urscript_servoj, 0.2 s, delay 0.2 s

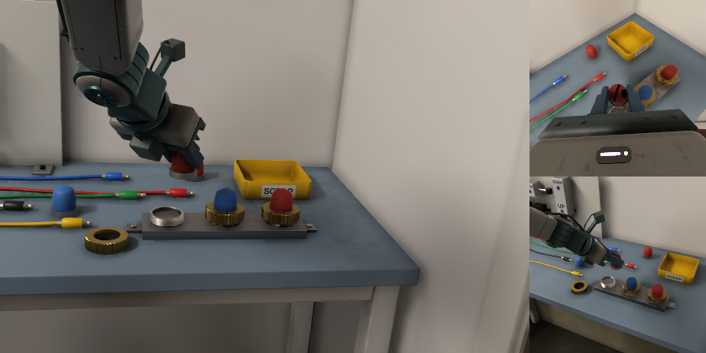R joints 28 36 39 104 -105 24 -83, 730 -10 107, 75 -9 -66, -12 -99 0, 31. Torso joints 470. Camera -48 -341 375, 91 24 -33, 28 -95 9
servoj([0.4899, 0.6337, 0.6890, 1.8086, -1.8333, 0.4258, -1.4484])
rq_move(182)
set_torso([0.470])

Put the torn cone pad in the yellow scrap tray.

servoj([0.4160, 0.8652, 0.6606, 1.3818, -1.5234, 0.4875, -1.8662])
rq_move(255)
set_torso([0.471])
